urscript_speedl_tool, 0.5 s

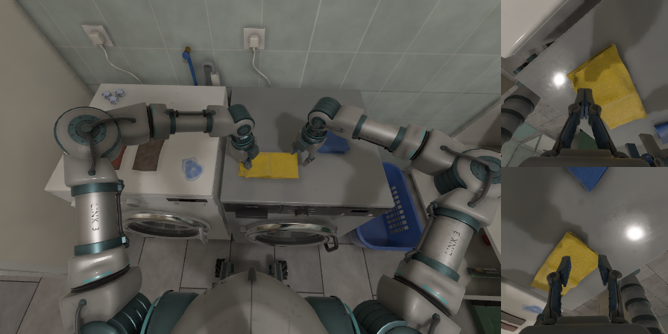R 171 637 396, -8 100 4, 64 8 -77, 47. L -10 653 372, 9 99 -4, 62 -3 78, 0. Base. Head 2 61. Camera 1558, 0 87 49, 100 0 0

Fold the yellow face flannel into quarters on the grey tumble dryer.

speedl(in_tool([0.010, -0.013, 0.005, 0.05, -0.06, -0.67]), a=5) # right
rq_move(130) # right
speedl(in_tool([0.000, 0.013, 0.043, 0.06, 0.16, 0.21]), a=5) # left
rq_move(254) # left
set_base([0.000, 0.000, 0.000])
set_head([0.00, 0.00])
